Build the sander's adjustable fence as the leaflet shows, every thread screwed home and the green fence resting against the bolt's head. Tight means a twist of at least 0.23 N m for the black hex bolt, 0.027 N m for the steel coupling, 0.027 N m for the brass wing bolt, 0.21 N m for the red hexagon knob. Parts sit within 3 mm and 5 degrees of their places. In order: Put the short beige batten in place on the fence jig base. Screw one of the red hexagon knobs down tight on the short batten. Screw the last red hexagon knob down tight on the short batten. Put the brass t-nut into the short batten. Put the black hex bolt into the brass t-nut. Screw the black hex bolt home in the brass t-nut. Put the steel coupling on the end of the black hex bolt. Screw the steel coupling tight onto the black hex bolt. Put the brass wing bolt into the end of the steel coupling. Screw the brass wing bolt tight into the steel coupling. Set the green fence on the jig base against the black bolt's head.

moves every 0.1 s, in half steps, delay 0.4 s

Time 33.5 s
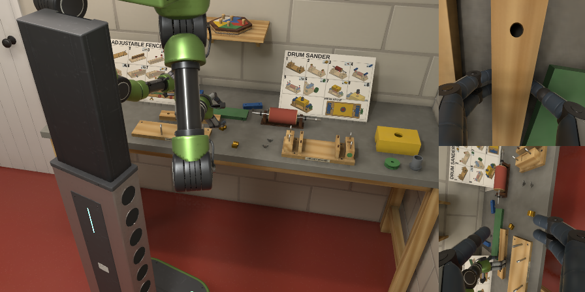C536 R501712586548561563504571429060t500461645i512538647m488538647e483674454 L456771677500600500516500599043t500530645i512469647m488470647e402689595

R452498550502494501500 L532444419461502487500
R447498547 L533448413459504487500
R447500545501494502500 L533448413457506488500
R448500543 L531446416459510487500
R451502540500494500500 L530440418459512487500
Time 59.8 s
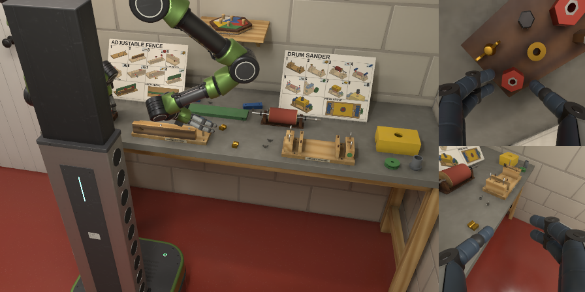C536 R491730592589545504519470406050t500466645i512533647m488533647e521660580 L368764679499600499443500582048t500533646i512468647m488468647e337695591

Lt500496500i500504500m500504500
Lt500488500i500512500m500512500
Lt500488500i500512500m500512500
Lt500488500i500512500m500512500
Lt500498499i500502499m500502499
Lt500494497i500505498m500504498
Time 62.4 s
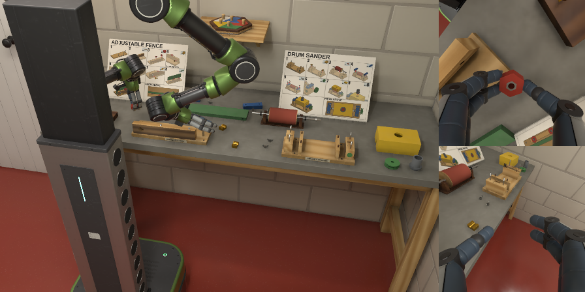C536 R491730592589545504519470406050t500466645i512533647m488533647e521660580 L405750666500600498450501586026t500522645i512478647m488478646e344695599

L573486417
L561488425500504500500
L551492433
L537506451502502498500
L522518466
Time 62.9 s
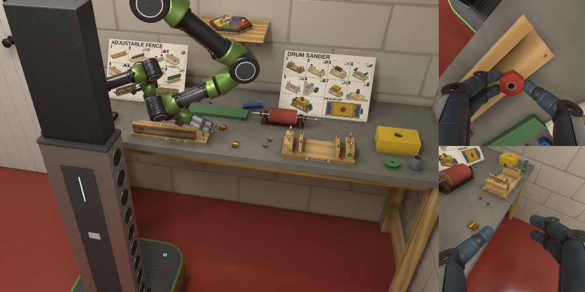C536 R492730592589545504519470406050t500466645i512533647m488533647e521660580 L426747649500600499453501588026t500522645i512478647m488478646e353694602

L508520482
hold
L500502498498500500500
L498500498
hold
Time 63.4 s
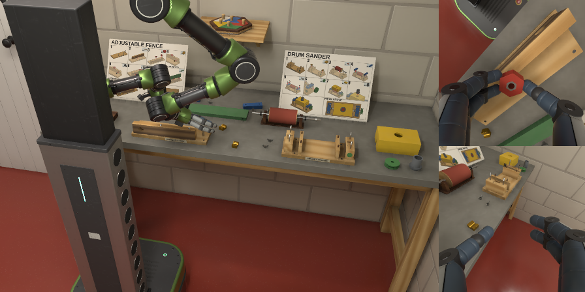C536 R492730591589545504519471406050t500466645i512533647m488533647e521660580 L435748638500600500454500589026t500522645i512478647m488478646e359693601

hold
L498502498
L498506500
L500512500498500502500
L500514500
L500514498496500502500
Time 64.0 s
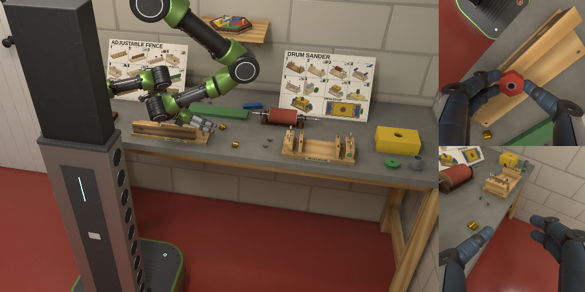C536 R491730592589545504519471406050t500466645i512533647m488533647e521660580 L435749638500600499454500589026t500522645i512478647m488478646e359693601

L500514498
L498512500
L498510500498500502500
L498506500
L498504500
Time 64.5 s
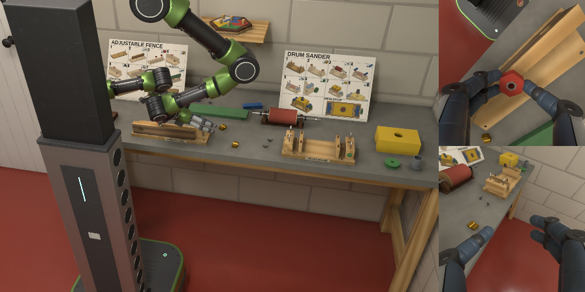C536 R491730592589545504519470406050t500466645i512533647m488533647e521660580 L436751638499600498454501589026t500522645i512478647m488478646e360693602

L498504500
hold
L498504498
hold
L498504498
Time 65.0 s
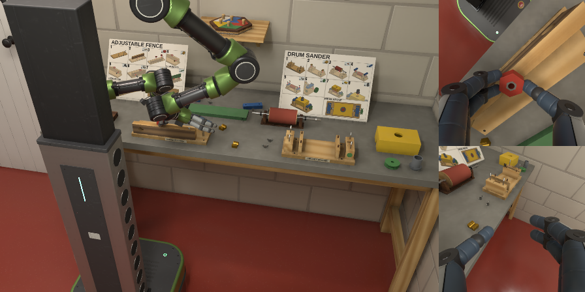C536 R491730592589545504519471406050t500466645i512533647m488533647e521660580 L436753638497600496454502589026t500522645i512478647m488478646e362692602

L498504498
L498506496
L498498498
hold
hold
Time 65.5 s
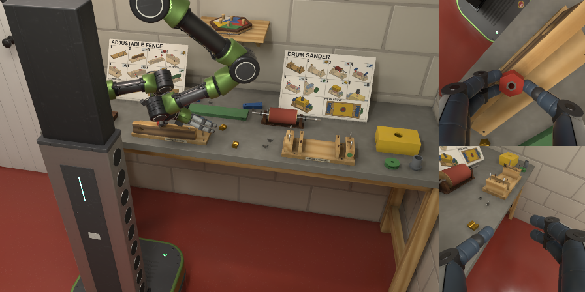C536 R491730592589545504519470406050t500466645i512533647m488533647e521660580 L436754638497600496454502589026t500522645i512478647m488479646e362692602

hold
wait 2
L498498496500528500500t500491498i500509497m500507499
L498500496500558500500t500493498i500508497m500505499
L498500496500594498500
L498502496500616498500t500490497m500506498
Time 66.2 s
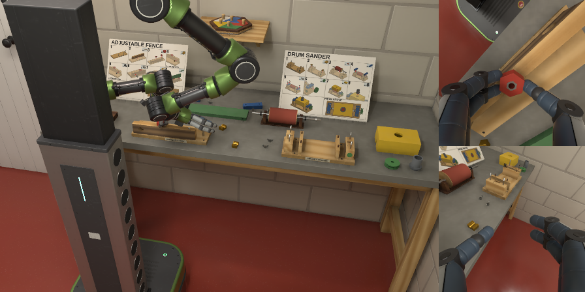C536 R491730592589545504519470406050t500466645i512533647m488533647e521660580 L436754638497600497454502589026t500522645i512478646m488479646e362692602

L498500496500632498500t500489497i500509497
L498500494500636498500t500487496i500510496m500507498
L496500494502634498500
L496498494502622498500
L496496494502586498500t500488496
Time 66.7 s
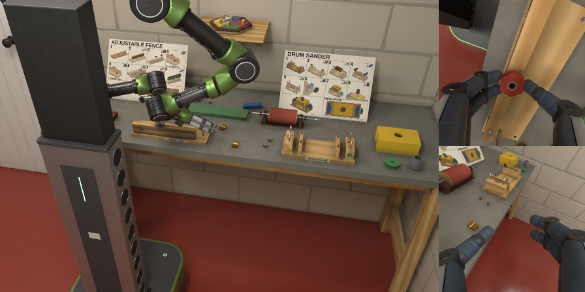C536 R491730592589545504519470406050t500466645i512533647m488533647e521660580 L436755638496600498505503600027t500523645i512479646m488479646e355694600

L496494494
hold
hold
hold
hold
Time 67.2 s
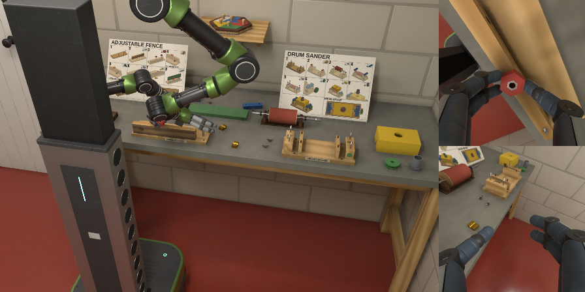C536 R492730592589545504519470406050t500466645i512533647m488533647e521660580 L436754637496600502577502564026t500523645i512479646m488480646e343695598

L496498498500500500500
hold
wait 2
L498498496498500496500t500492498i500505499m500503500
L498496496494500492500t500499500i500501500m500501500
Lt500501500i500499500m500499500
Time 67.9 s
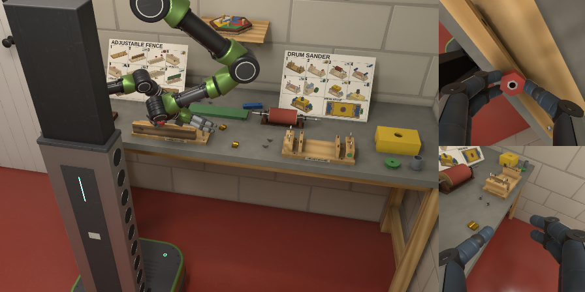C536 R492730592589545504519470406050t500466645i512533647m488533647e521660580 L436754637496600503580502561026t500523645i512480646m488481646e342695597

L496496496496498494500t500503500i500498500m500497500
L486498490t500503500i500496500m500496500
L474500486t500506500i500494500m500492500
L464500477t500515499i500485500m500484500
L456500471t500524499i500478501m500477501
L452502467t500531497i500473501m500473501
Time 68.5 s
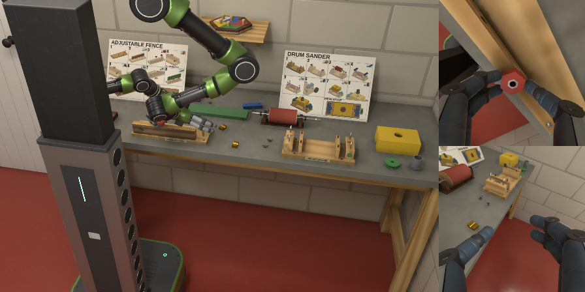C536 R491730592589545504519470406050t500466645i512533647m488533647e521660580 L436754637500600500580500561029t500525646i512478646m488480646e341695597

L454502469t500535495i500471500m500471500
L458502469t500537492i500476500m500472499
L466500472t500523495i500480499m500479499
L482500468t500502502i500487499m500488499
L499498464t500490506
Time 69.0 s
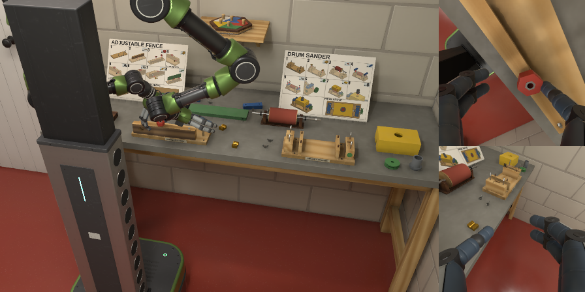C536 R492730592589545504519470406050t500466645i512533647m488533647e521660580 L430754633500600500579500561081t500554645i512456647m488456647e333695594

L505500460t500489506
L499502458t500489505
L489504462t500490505
L480502472t500490504
L470502484t500492503
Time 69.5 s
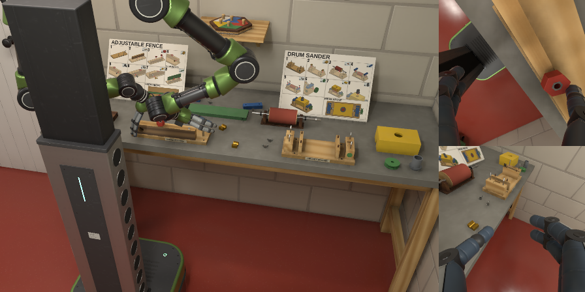C536 R491730592589545504519471406050t500466645i512533647m488533647e521660580 L424754627501600500579499561126t500584641i512426646m488427646e327694593

L466500498t500495502
L464500509t500502499
L464500521t500504498
L468500532
L471500542t500506498
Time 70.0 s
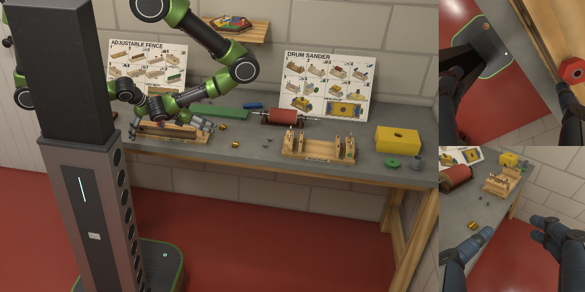C536 R491730591589545504519471406050t500466645i512533647m488533647e521660580 L423754620500600500579500561126t500572647i512426646m488426646e324694594

L483500544t500507498
L493500542
L507500536t500509496
L520500528t500509496
L528498514
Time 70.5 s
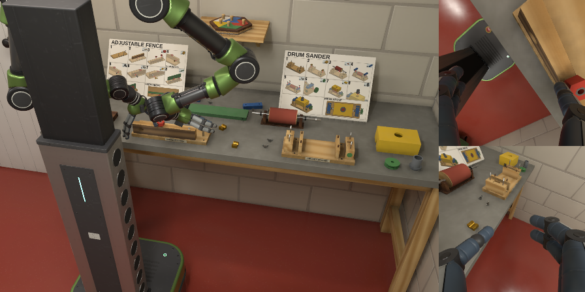C536 R491730591589545504519471406050t500466645i512533647m488533647e521660580 L416755624500600500580500561126t500570647i512426646m488426646e319693591

L534498500
L536498487
L536498475
L535496463t500499500
L527498454t500495502
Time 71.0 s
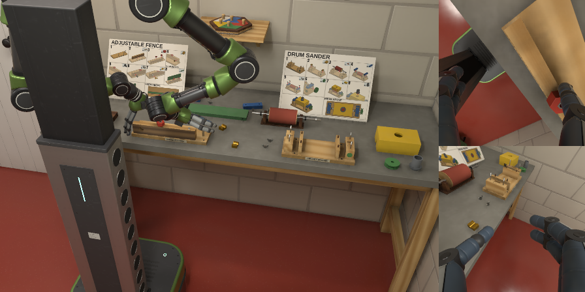C536 R491730592589545504519470406050t500466645i512533647m488533647e521660580 L417755631500600500579500561126t500577645i512426646m488426646e323693590

L515498452t500492504
L501498456t500491505
L489500464t500490505
L478502472t500490504
L470502484t500492504
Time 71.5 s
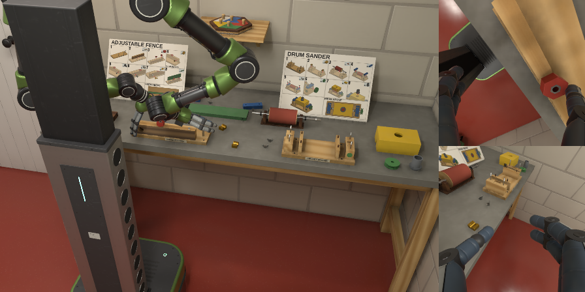C536 R492730592589545504519470406050t500466645i512533647m488533647e521660580 L424754627501600500578500562126t500584641i512426646m488426646e327694593

L466502498t500493503
L466500512500500500500t500499500
L466500524t500503498
L468500532t500505497
L473500540t500507497
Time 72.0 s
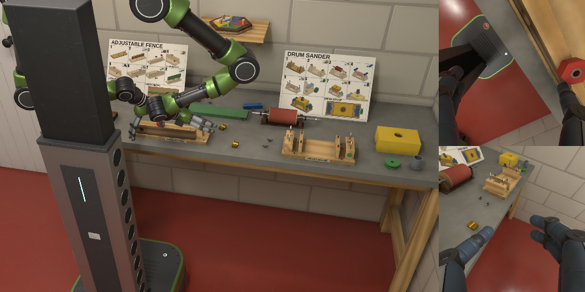C536 R491730591589545504519471406050t500466645i512533647m488533647e521660580 L423754620500600500579500561126t500573646i512426646m488426646e324694593

L485500542t500508497
L495500542t500509497
L507500536t500510496
L520498528t500510496
L530496514
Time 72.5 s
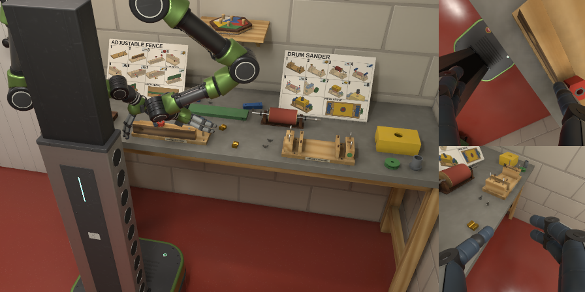C536 R491730591589545504519471406050t500466645i512533647m488533647e521660580 L416755624500600500580500560126t500570647i512426646m488426646e319693591

L534496498
L538498485
L538500473t500501499
L535498461t500498501
L527500454t500495503
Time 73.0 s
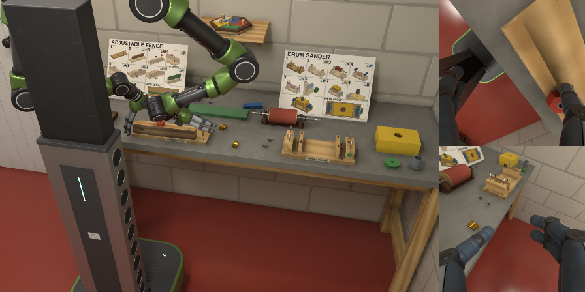C536 R491730592589545504519470406050t500466645i512533647m488533647e521660580 L417755631500600500579500561126t500578644i512426646m488426646e323693590

L515500452t500492504
L503502456t500490505
L490502466t500490504
L480502476t500491504
L474500488t500497501
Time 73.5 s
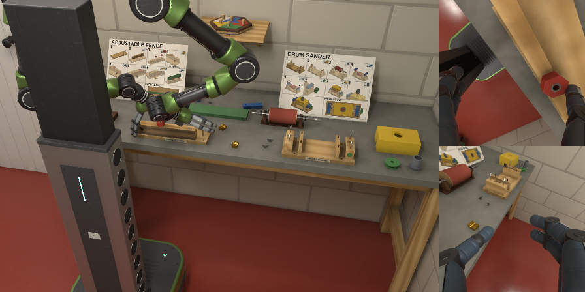C536 R492730592589545504519470406050t500466645i512533647m488533647e521660580 L425755627500600500579500562126t500584641i512426646m488426646e327694593

L468500498t500501499
L466500510
L462502519t500502499
L464500531t500503499
L465500544t500505499
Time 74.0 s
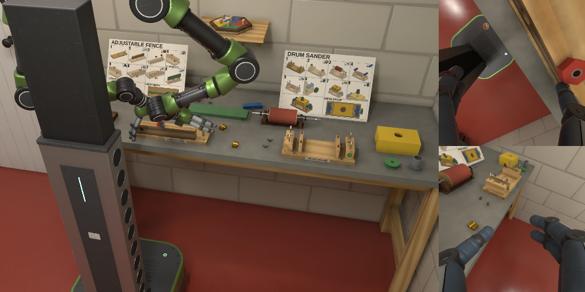C536 R491730591589545504519471406050t500466645i512533647m488533647e521660580 L423755620500600500579500561126t500572647i512426646m488426646e324694594

L479500548t500507498
L493500546t500508497
L507500536t500509496
L520500526t500509496
L530498512t500508496
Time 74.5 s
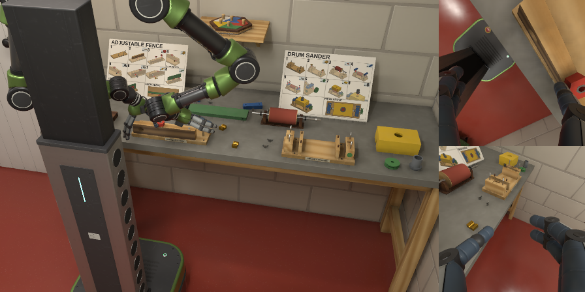C536 R491730591589545504519471406050t500466645i512533647m488533647e521660580 L416755623500600500580500560126t500570647i512426646m488426646e319693591

L534498500
L538498487
L540498473t500503499
L537498461t500499501
L529500454t500495503
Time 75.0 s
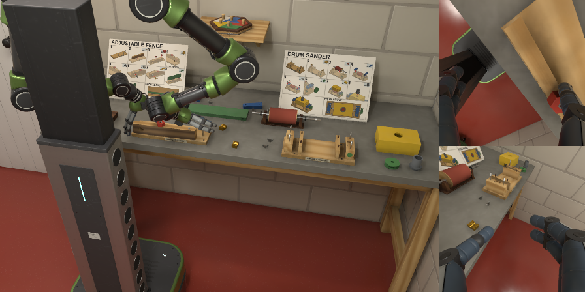C536 R491730592589545504519470406050t500466645i512533647m488533647e521660580 L417756631500600500579500561126t500576645i512426646m488426646e323693590

L515502454t500491504
L501502458t500489505
L487500464t500489505
L476498472t500491504
L468498484t500492503
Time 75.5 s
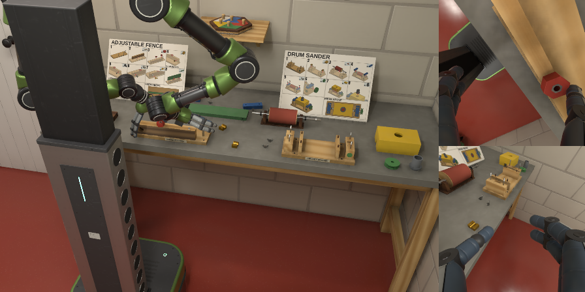C536 R492730592589545504519470406050t500466645i512533647m488533647e521660580 L425755627500600500579500562126t500585641i512426646m488426646e327694593

L468498494t500498501
L476498498t500502499
Lt500504498
Lt500503499
hold
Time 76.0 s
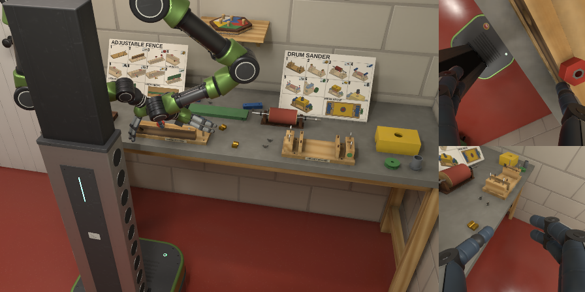C536 R491730591589545504519470406050t500466645i512533647m488533647e521660580 L423755620500600500579500561126t500572647i512426646m488426646e324694594

hold
hold
hold
L498500502t500501499
hold
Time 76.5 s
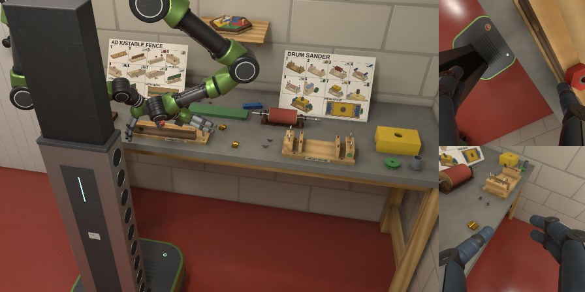C536 R491730591589545504519471406050t500466645i512533647m488533647e521660580 L420755620500600500579500561126t500575646i512426646m488426646e321693593

hold
Lt500502499
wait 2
L486500510
L476500522t500503499
L470500534
L473502546
L485502548t500507497
L497502546t500508497
L511500538
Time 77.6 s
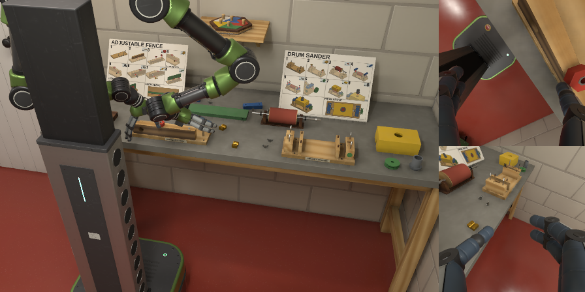C536 R492730591589545504519471406050t500466645i512533647m488533647e521660580 L419755620500600500580500560126t500572646i512426646m488426646e320693592

L522498526t500510496
L530496512
L532498498t500506497
L534498486
L536498479t500502499
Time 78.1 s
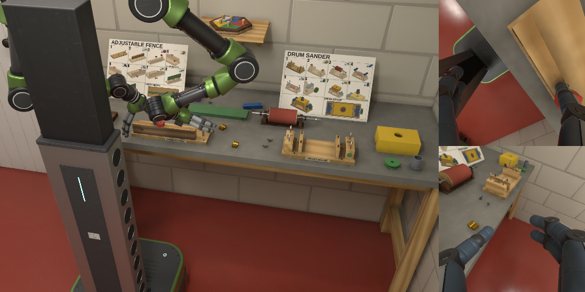C536 R491730592589545504519470406050t500466645i512533647m488533647e521660580 L415756629500600500579500561126t500573646i512426646m488426646e321693590

L540500483t500498501
L540502491t500495502
L530502498t500493503
Lt500493503
Lt500496502
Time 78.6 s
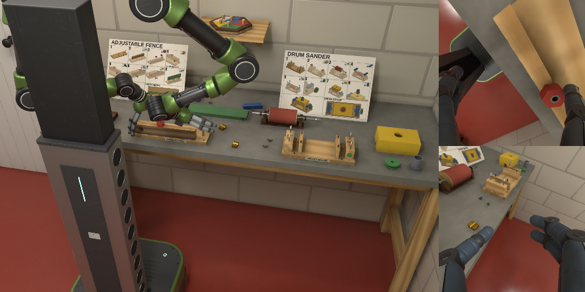C536 R491730592589545504519470406050t500466645i512533647m488533647e521660580 L422755630500600500578500562126t500583642i512426646m488426646e326694592

hold
hold
hold
L494496502
L488492504
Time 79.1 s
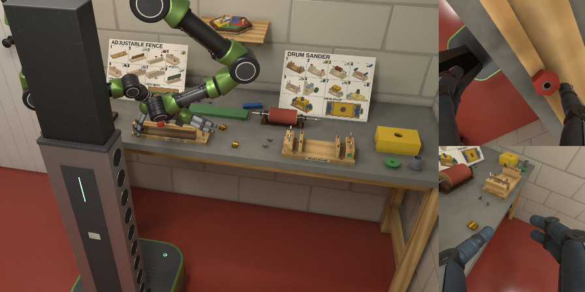C536 R492730591589545504519471406050t500466645i512533647m488533647e521660580 L428756629500600500579500561126t500576645i512426646m488426646e331695594

L478492498
L474494488
L484498474
L497500464
L503498458t500493503
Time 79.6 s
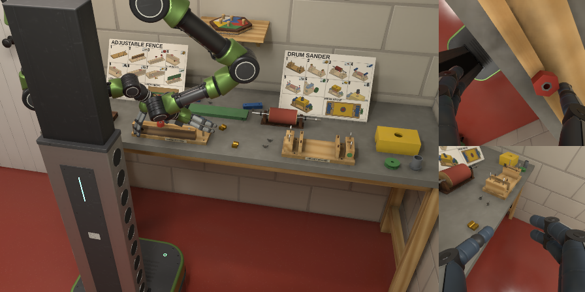C536 R492730591589545504519471406050t500466645i512533647m488533647e521660580 L427755630500600500579500561126t500575645i512426646m488426646e330695594

L501498458t500491504
L491498464t500491504
L480500474
L470502486t500493503
L464502497
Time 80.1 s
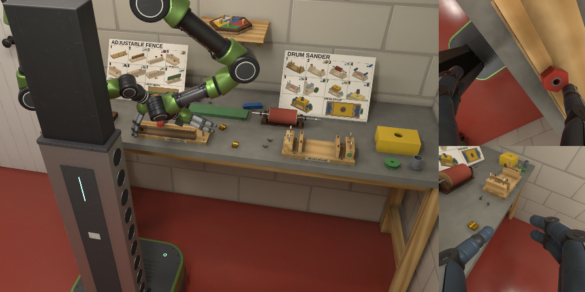C536 R492730592589545504519470406050t500466645i512533647m488533647e521660580 L425755626500600500579499561126t500580643i512426646m488426646e327694593

L464500509t500501499
L462502521t500504498
L466502534t500506497
L471502542t500508497
L485500544t500509497
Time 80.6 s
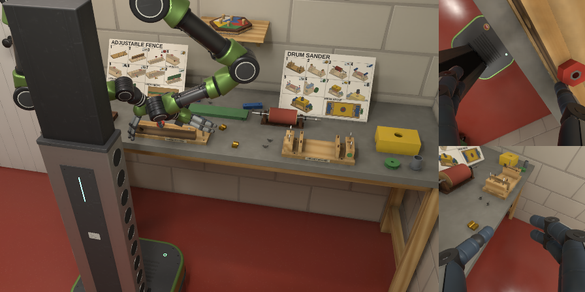C536 R491730591589545504519471406050t500466645i512533647m488533647e521660580 L422755621500600500579500561126t500571647i512426646m488426646e323694593

L497498544t500510496
L509496536t500511495
L522496528t500511495
L530496514
L534498500t500506498
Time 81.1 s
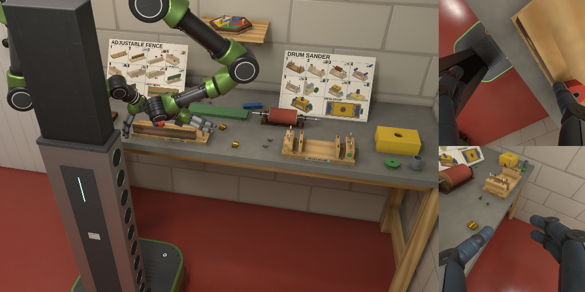C536 R491730591589545504519471406050t500466645i512533647m488533647e521660580 L415755626500600500580500560126t500569648i512426646m488426646e319693590

L534498486
L534498478t500501500
L540498485t500498501
L542498491t500495502
L532498498t500494503
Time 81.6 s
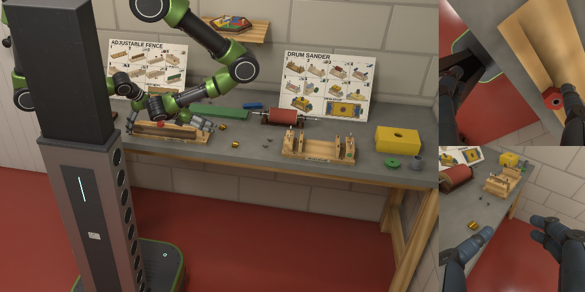C536 R491730592589545504519470406050t500466645i512533647m488533647e521660580 L419755631500600500579500561126t500580643i512426646m488426646e324694591

Lt500495502
hold
hold
hold
L498484500498490502500t500491500i500509500m500509500
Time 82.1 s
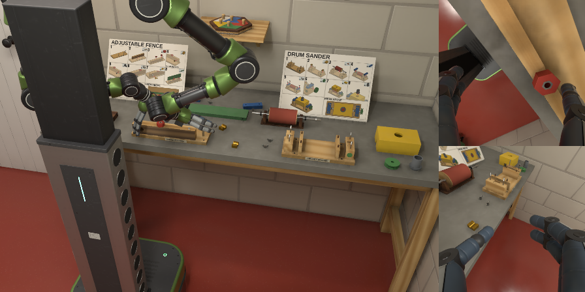C536 R492730591589545504519471406050t500466645i512533647m488533647e521660580 L427754629500600500579500561126t500579644i512426646m488426646e330695594

L498472502496478506500t500488500i500513500m500513500
L502472504494460508500t500488500i500512500m500512500
L506486506492446510500t500489500i500511500m500511500
L512498510494438508500t500489500i500512500m500512500
L518500512496434506500t500489500i500512500m500512500
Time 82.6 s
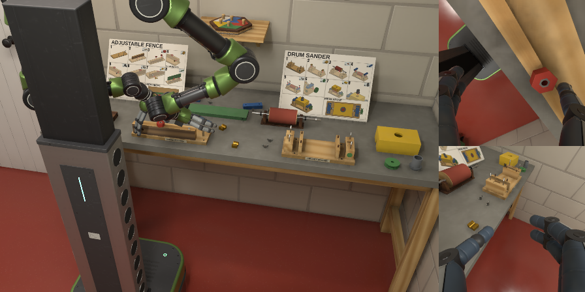C536 R491730592589545504519471406050t500466645i512533647m488533647e521660580 L428754629500600500579500562126t500573646i512428647m488428647e331695594

L520500516502434502500t500489500i500511500m500512500
L522498518504434500500t500489500i500512500m500512500
L522498520508434498500t500489500i500512500m500512500
L522498522510436496500t500489500i500512500m500512500
L518510520510448496500t500489500i500505500m500505500
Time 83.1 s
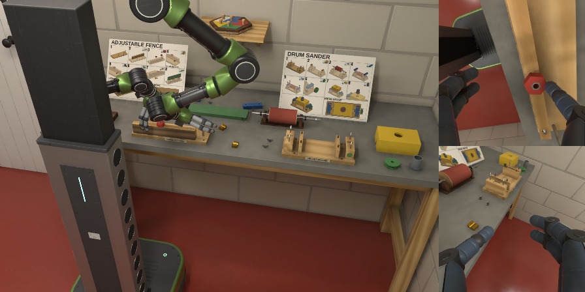C536 R492730592589545504519471406050t500466645i512533647m488533647e521660580 L430751631496600494551507585089t500554646i512448647m488449647e340695596

L512522518510464498500t500495500i500505500m500505500
L504522510t500495500i500504500m500503500
Lt500497499m500504499
L498504500t500498500m500502500
Lt500495499i500504499m500504499
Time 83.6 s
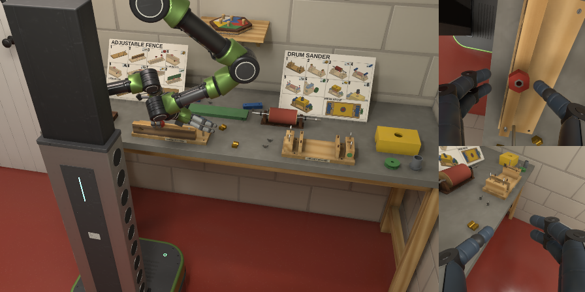C536 R491730592589545504519471406050t500466645i512533647m488533647e521660580 L435751636499600497508503600057t500538646i512464647m488465647e349695599

Lt500499500i500501500m500500501
Lt500501500
Lt500502500m500499500
hold
L498498498
hold
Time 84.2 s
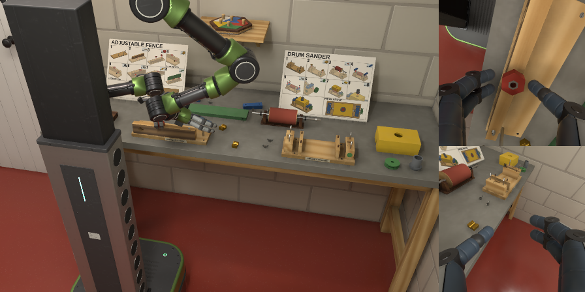C536 R491730592589545504519471406050t500466645i512533647m488533647e521660580 L436754637499600500500500600047t500532645i512468647m488468647e352694599

hold
Lt500495500i500505500m500505500
hold
Li500505500
Lt500496500i500505500m500504500
Lt500496500i500505500m500504500
Lt500496500i500505500m500504500
Lt500496500i500505500m500504500
Lt500501500i500505500m500504500
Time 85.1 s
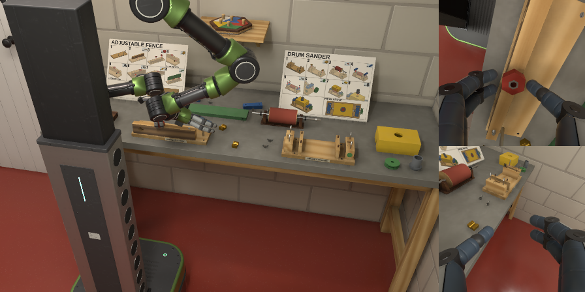C536 R491730592589545504519471406050t500466645i512533647m488533647e521660580 L436754637499600500500500600039t500529645i512472647m488473646e352694599

Li500505500m500504500
Li500501500m500504500
Lm500504500
Lt500494498i500506498m500503499
Lt500480493i500516494m500513495
